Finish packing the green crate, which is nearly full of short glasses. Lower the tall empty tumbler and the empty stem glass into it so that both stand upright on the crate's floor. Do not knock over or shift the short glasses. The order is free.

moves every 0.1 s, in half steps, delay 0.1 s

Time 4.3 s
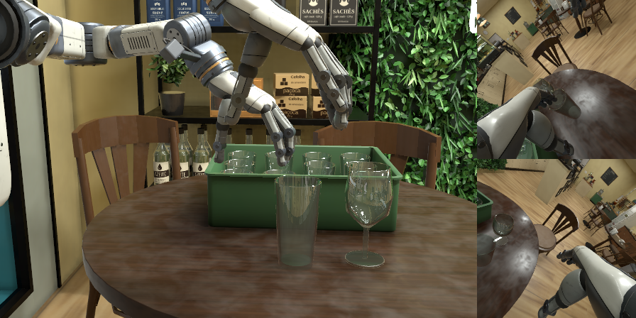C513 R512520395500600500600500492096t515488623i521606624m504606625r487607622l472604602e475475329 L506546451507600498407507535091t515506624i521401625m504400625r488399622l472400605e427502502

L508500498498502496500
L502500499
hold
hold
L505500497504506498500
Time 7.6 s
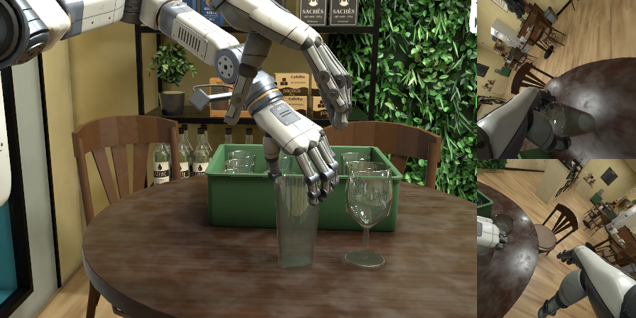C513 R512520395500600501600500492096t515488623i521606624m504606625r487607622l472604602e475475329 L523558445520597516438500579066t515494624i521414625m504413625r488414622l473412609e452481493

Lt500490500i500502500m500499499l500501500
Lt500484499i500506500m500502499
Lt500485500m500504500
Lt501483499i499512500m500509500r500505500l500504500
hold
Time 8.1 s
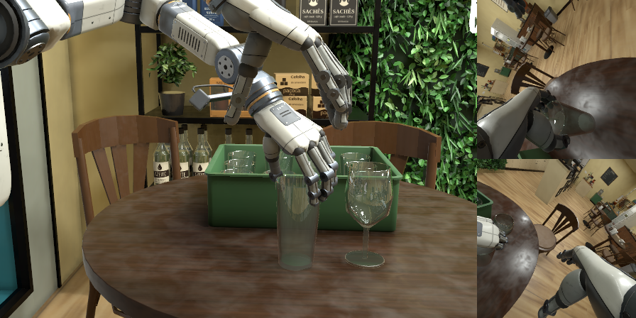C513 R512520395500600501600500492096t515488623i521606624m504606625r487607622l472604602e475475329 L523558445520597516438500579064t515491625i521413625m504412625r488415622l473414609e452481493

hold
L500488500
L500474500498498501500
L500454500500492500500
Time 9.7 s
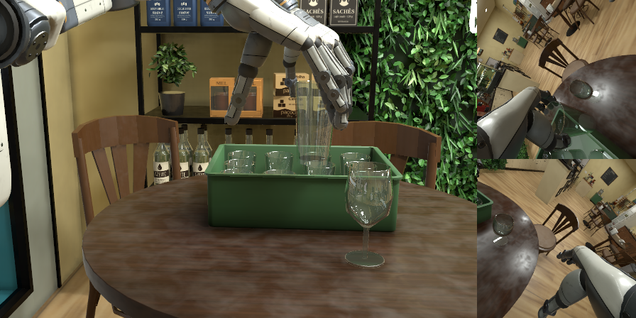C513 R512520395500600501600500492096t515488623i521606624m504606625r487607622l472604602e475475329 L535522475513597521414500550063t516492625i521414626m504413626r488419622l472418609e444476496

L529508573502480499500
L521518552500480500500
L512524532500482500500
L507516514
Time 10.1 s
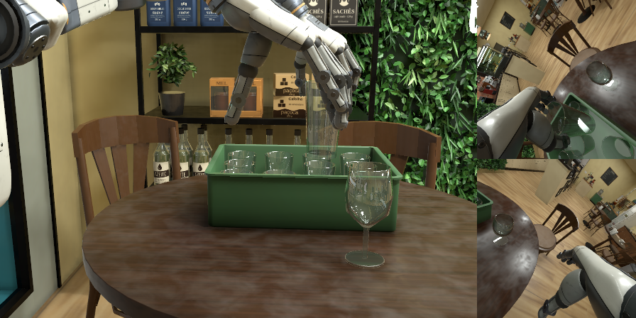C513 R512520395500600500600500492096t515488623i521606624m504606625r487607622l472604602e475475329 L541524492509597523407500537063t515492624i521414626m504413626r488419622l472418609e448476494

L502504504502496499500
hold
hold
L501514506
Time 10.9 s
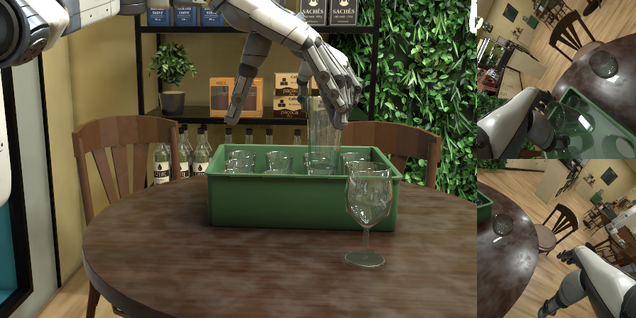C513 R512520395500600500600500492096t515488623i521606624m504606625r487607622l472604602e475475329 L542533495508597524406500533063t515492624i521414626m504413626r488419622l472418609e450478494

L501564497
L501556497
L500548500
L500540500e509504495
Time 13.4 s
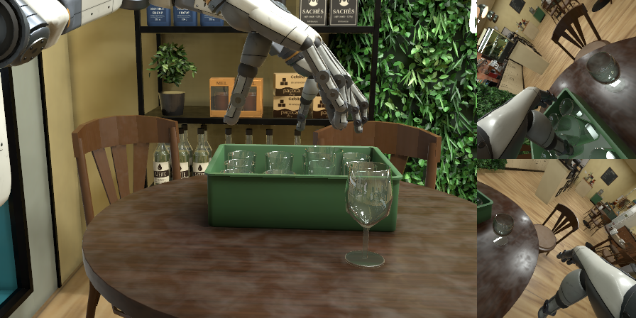C513 R512520395500600500600500492096t515488623i521606624m504606625r487607622l472604602e475475329 L544538484506598519402502519091t515506624i521400626m504400626r487400622l472400605e454472489

L521496403489472501500
L521500403487472500500
L519502404487472500500e543480448
L519502411487472500500e538498460
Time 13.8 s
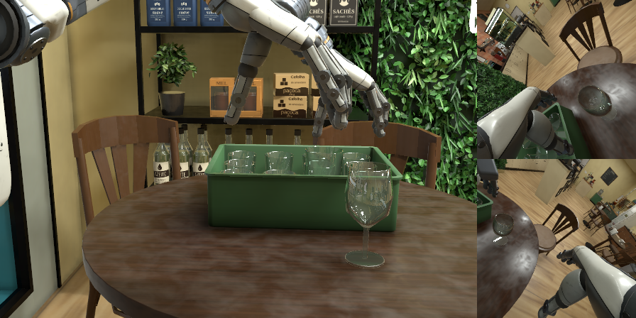C513 R512520395500600500600500492096t515488623i521606624m504606625r487607622l472604602e475475329 L548538465502599512400502501091t515506624i521400626m504400626r487400622l472400605e461464479

L517506421487472500500e535510468
L514512441487472500500e531518477
L509516461487474500500e522518486
L504512482491484500500e512512493
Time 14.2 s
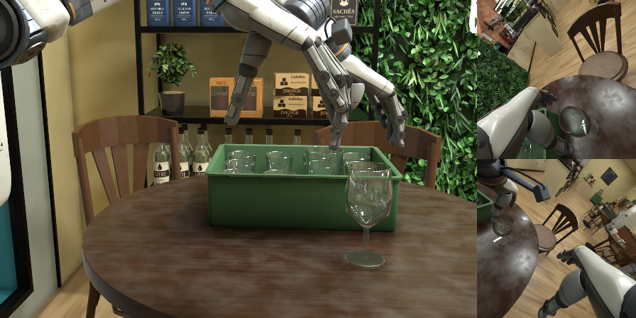C513 R512520395500600500600500492096t515488623i521606624m504606625r487607622l472604602e475475329 L551540450500600502402501480091t515506624i521400626m504400626r487400622l472400605e469466472

L502504495
hold
hold
L504522498t500498500i500501500r500503500l500502501
L507544496t500492502i500504501m500502500
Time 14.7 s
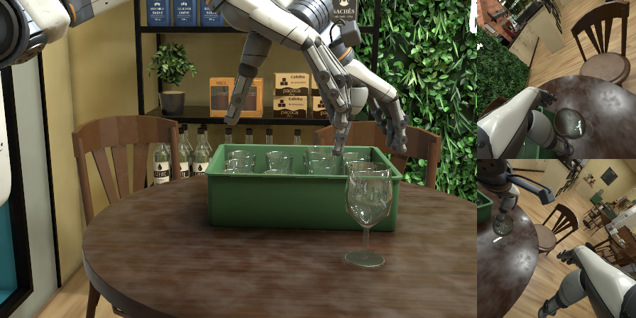C513 R512520395500600500600500492096t515488623i521606624m504606625r487607622l472604602e475475329 L552541448500600500403500476091t515506624i521400626m504400626r487400622l472400605e470467471

L507558496t500498500i500501500m500500499l500502501
L505558497t500493501i500504501m500502500
L502548499t500487501i500506501m500503500
L502532499t500501500i500499500m500502500
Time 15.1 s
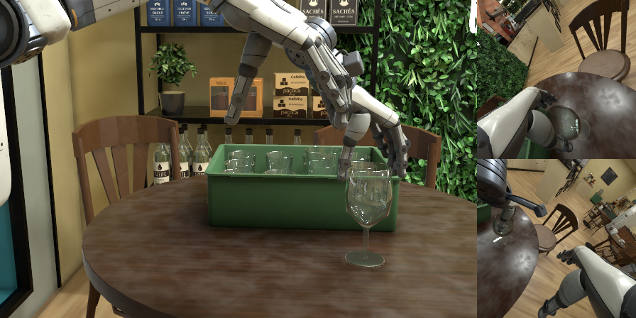C513 R512520395500600500600500492096t515488623i521606624m504606625r487607622l472604602e476475329 L553552447500600500403500476084t515501625i521403626m504401625r487402622l472402606e474472469

L500518500t500498500i500501500m500503500
Lt500507499i500496499m500501500l500501500
Lt500498500i500501500m500502500l501500500
Lt500503499i500501499m500505500r500504500l500502501
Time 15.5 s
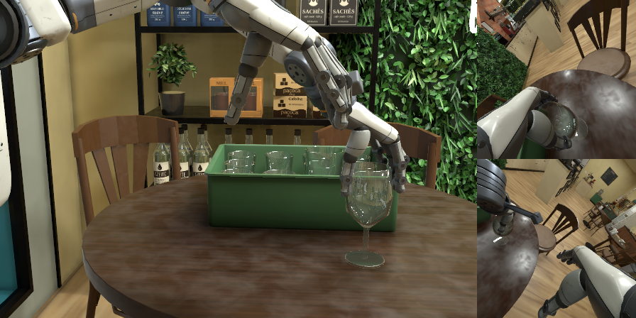C513 R512520395500600500600500492096t515488623i521606624m504606625r487607622l472604602e475475329 L553557447500600500403500476078t515497626i521404626m504404625r487402622l472403606e476474468

Lt500494499i500509499m500512500r500512500l500510503
Lt500494499i500509499m500512500r500512500l500509503
Lt500492499i500511500m500506500r500511500l500509502
Lt500501500i500501500m500501500r500505500
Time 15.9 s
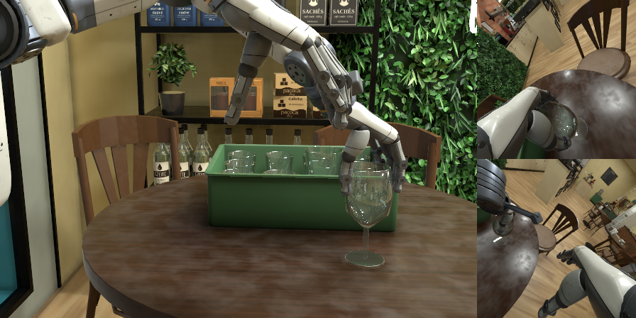C513 R512520395500600501600500492096t515488623i521606624m504606625r487607622l472604602e475475329 L553557447500600500403500476066t515494625i521412625m504414625r487413622l472411609e476474468

Lt500494500i500502500m500502499
Lt500486500i500505500m500504499
Lt501483499i500507500
Lt501482499i500509500m500507500r500502500l500503500
Li499510500m500508500r500503500
hold
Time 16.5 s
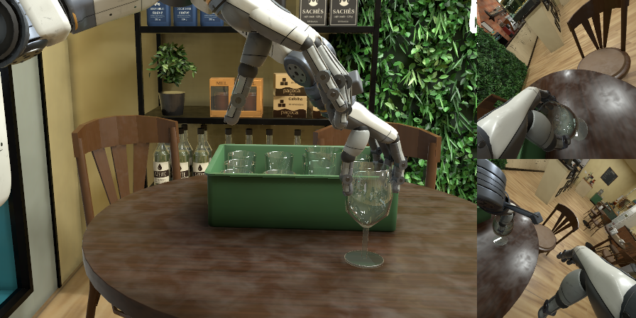C513 R512520395500600501600500492096t515488623i521606624m504606625r487607622l472604602e475475329 L553557447500600500403500476063t515492625i521413625m504414625r487418622l472416610e476474468

hold
L500486500
L500470500
L500448500
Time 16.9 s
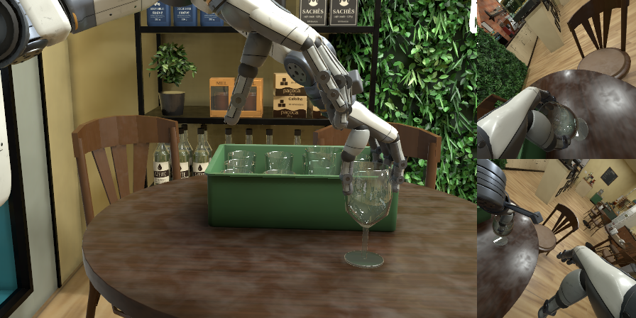C513 R512520395500600500600500492096t515488623i521606624m504606625r487607622l472604602e475475329 L553555447500600500403500476063t516492625i521414626m503415626r487419622l472418610e475473469

L499428498500498500500
L499408498
L499396498501498502500
L497390499t499482499i500509500m501507499e477472508
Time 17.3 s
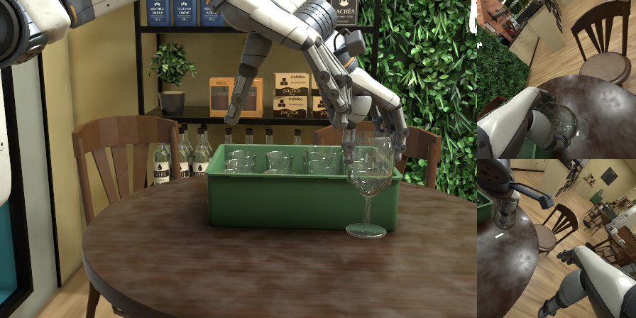C513 R512520395500600501600500492096t515488623i521606624m504606625r487607622l472604602e476475329 L553541447500600500403500475063t516493625i521414626m503415626r487419622l472418610e472467470

L496394505500498500500e479482511
L488406529500496500500e471484522
L477420555
L467454579500498500500
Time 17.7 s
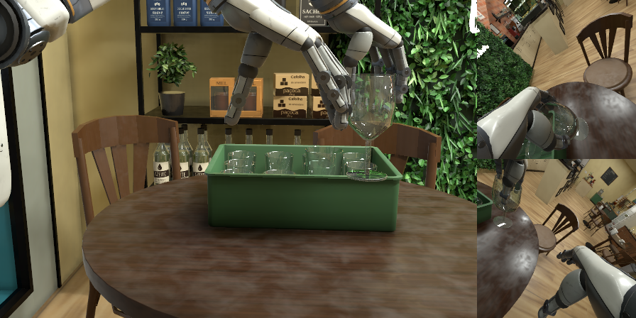C513 R512520395500600501600500492096t515488623i521606624m504606625r487607622l472604602e475475329 L552518450500600500404500473063t515492625i521414626m504415626r487419622l472418610e466462473

L461482593500496500500
L458496601
L458500601501498502500
L457500599501498502500
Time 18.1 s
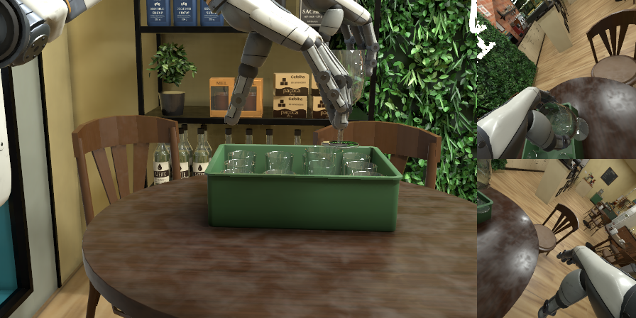C513 R512520395500600501600500492096t515488623i521606624m504606625r487607622l472604602e476475328 L544512469501600500405501470063t515493625i521414626m504415626r487419622l472418610e455464484

L458498601500496500500
L457498599
L458498601500498500500
L460500600
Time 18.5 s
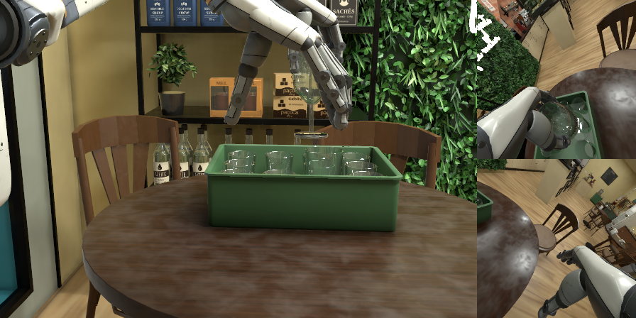C513 R512520395500600501600500492096t515488623i521606624m504606625r487607622l472604602e476475328 L533512494501600500405500468063t515493625i521414626m504415626r487419622l472418610e441474496

L461504597501496502500
L465524584
L473544564502496499500
L486552537
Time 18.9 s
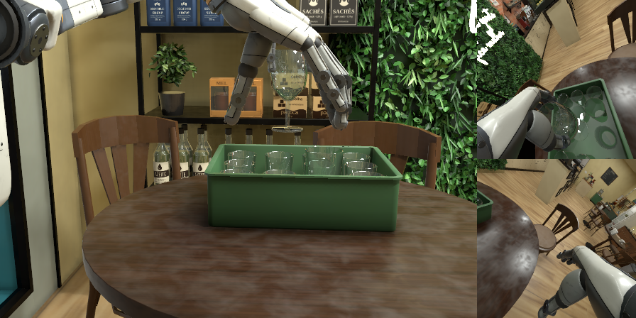C513 R512520395500600501600500492096t515488623i521606624m504606625r487607622l472604602e475475328 L525515512500600500406500466063t515493625i521414626m504415626r487419622l472418610e437481499

L496546514500498500500
L499528503501498502500
Lt501482499
hold
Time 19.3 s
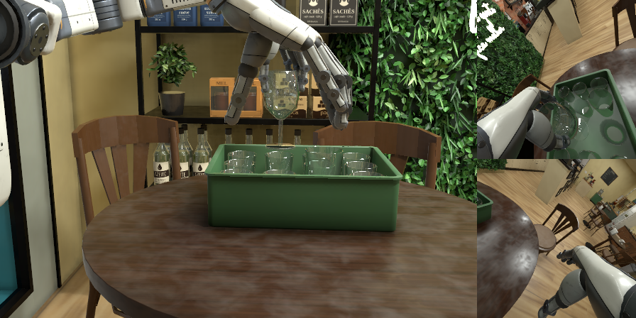C513 R512520395500600501600500492096t515488623i521606624m504606625r487607622l472604602e475475329 L523524517500600500406500465063t515493625i521414626m504415626r487419622l472418610e434487501

hold
hold
L497514495
L495534491
L496556493
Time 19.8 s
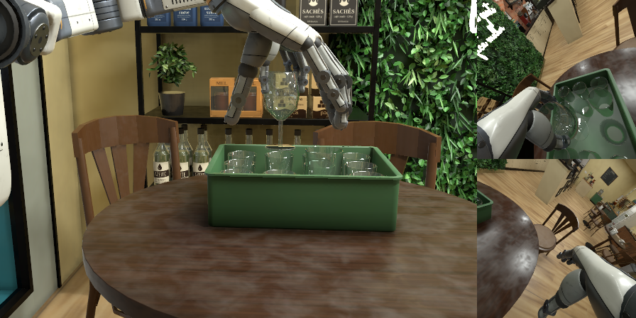C513 R512520395500600501600500492096t515488623i521606624m504606625r487607622l472604602e475475329 L523527517500600501407500464063t515493625i521414626m504415626r487419622l472418610e433489501

L499570498
L500572500
L500568500499500498500
L500558500
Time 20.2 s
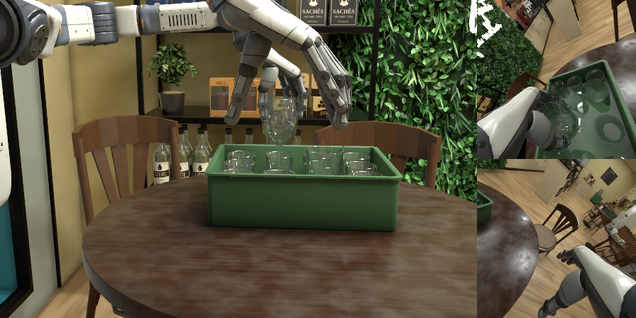C513 R512520395500600500600500492096t515488623i521606624m504606625r487607622l472604602e475475329 L523540516500600501406500465063t515493625i521414626m504415626r487419622l472418610e432493502

L500552500
L502540499
L500534500500498500500
L500524500
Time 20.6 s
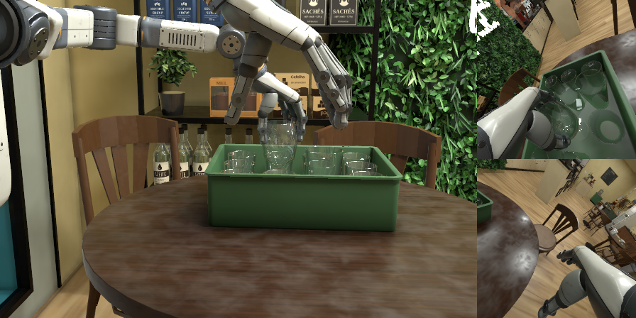C513 R512520395500600500600500492096t515488623i521606624m504606625r487607622l472604602e475475329 L523551516500600500406500465063t515493625i521414626m504415626r487419622l472418610e433494502

L500518500t501487499i500507500m500506499
L502510499t500495500i500502500m500502500r500501500
Lt500501500i500499500m500499500r500499500l500499500
Lt499503500i500497500m500496500r500496500l500497500
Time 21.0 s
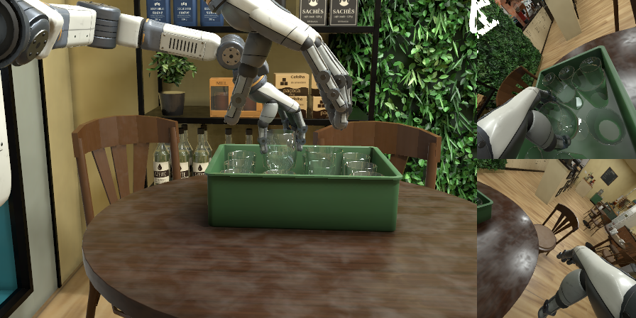C513 R512520395500600501600500492096t515488623i521606624m504606625r487607622l472604602e475475329 L523555516501600500407501464064t516493625i521414626m504415626r487419622l472418610e434493502

Lt499504500i500495500m500495500r500494500l500495500
Lt499510500i500489500m500489500r500485500l500486497
Lt500508500i500492500r500486500
Ll500492497
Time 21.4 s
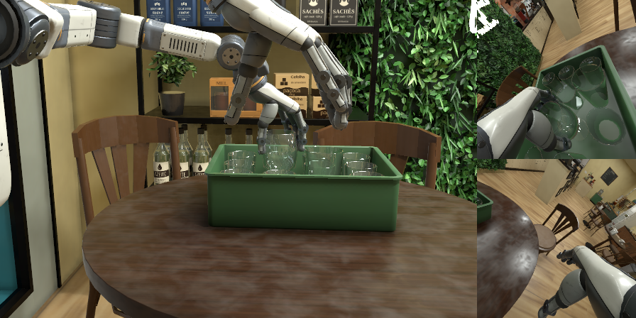C513 R512520395500600501600500492096t515488623i521606624m504606625r487607622l472604602e476475329 L523556516501600500407501464082t515502625i521404626m504406626r487408622l472407608e434493502

hold
hold
L500476500t500502500i500497500m500498500r500498500l500497499
L498452501
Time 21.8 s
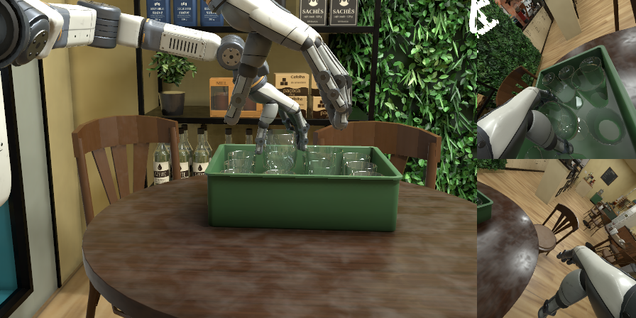C513 R512520395500600501600500492096t515488623i521606624m504606625r487607622l472604602e476475329 L523556516501600500407501464087t515504625i521403626m504402626r487402622l472402606e434493502

L497430499
L495418496
L483418484500502500500
L463426472
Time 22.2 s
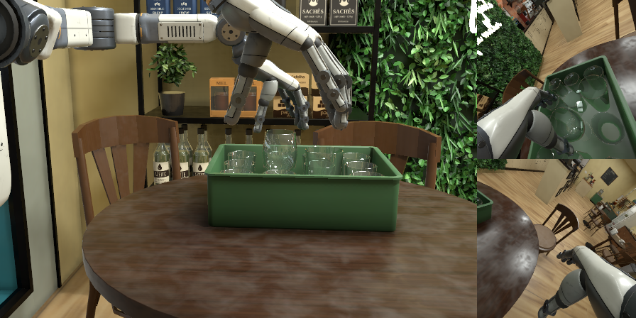C513 R512520395500600501600500492096t515488623i521606624m504606625r487607622l472604602e476475329 L522542516501600500407501464091t515506625i521400626m504401626r487400622l472402606e432495502

L446448461
L436466452e477562494
L435478450
L441486456
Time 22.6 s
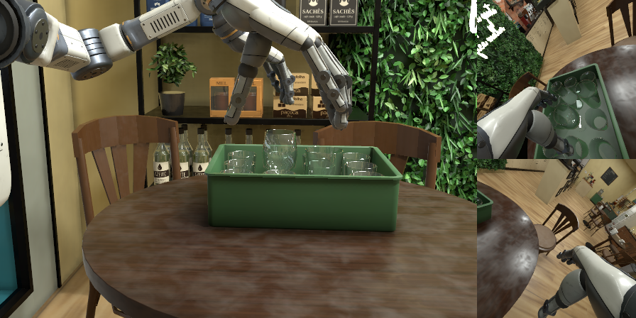C513 R512520395500600501600500492096t515488623i521606624m504606625r487607622l472604602e476475329 L510528506502600500407502464091t515506625i521400626m504401626r487400622l472402606e425511501

L455490465
L466494475500500504500
L482496487
hold
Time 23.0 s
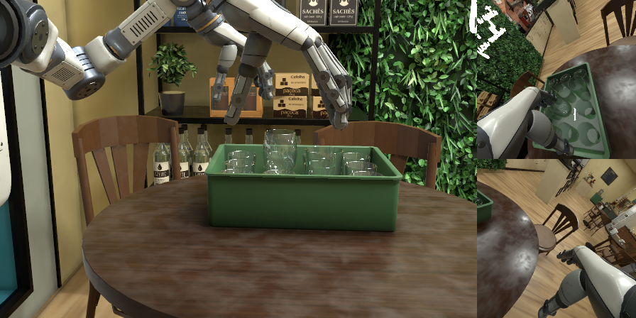C513 R512520395500600501600500492096t515488623i521606624m504606625r487607622l472604602e476475329 L502526500501600500407501464091t515506625i521400626m504401626r487400622l472402606e423516500

hold
hold
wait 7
L499500498
hold
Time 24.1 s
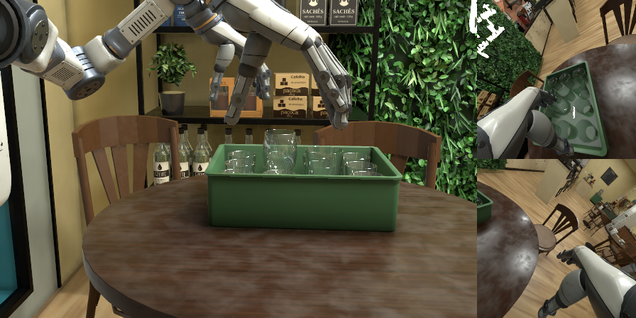C513 R512520395500600501600500492096t515488623i521606624m504606625r487607622l472604602e476475329 L501526499500600500407500464091t515506625i521400626m504401626r487400622l472402605e423516500

hold
hold
hold
hold
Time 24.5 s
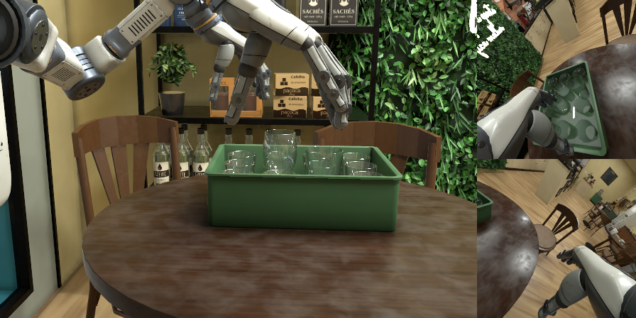C513 R512520395500600501600500492096t515488623i521606624m504606625r487607622l472604602e476475329 L501526499500600500407500464091t515506625i521400626m504401626r487400622l472402605e423516500

done
